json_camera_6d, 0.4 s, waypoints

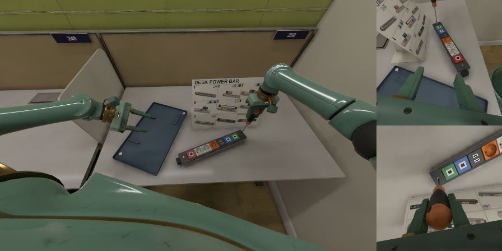R 308 -48 605, 0 58 81, -99 10 -7, 33. L -179 -10 532, 81 24 54, -7 95 -31, 55. Base. Head 16 54. Camera 1425, 0 -58 -81
{"right": {"position": [0.308, -0.048, 0.605], "rotation": [0.127, 0.807, -0.576, -0.992, 0.104, -0.072], "gripper": 0.033}, "left": {"position": [-0.179, -0.010, 0.532], "rotation": [0.581, -0.219, -0.784, -0.067, 0.947, -0.314], "gripper": 0.055}, "base": [0.000, 0.000, 0.000], "head": [0.275, 0.949]}

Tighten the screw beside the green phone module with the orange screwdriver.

{"right": {"position": [0.310, -0.042, 0.609], "rotation": [-0.714, 0.574, -0.400, -0.700, -0.582, 0.414], "gripper": 0.023}, "left": {"position": [-0.179, -0.010, 0.532], "rotation": [0.579, -0.220, -0.785, -0.065, 0.947, -0.314], "gripper": 0.055}, "base": [0.000, 0.000, 0.000], "head": [0.276, 0.949]}
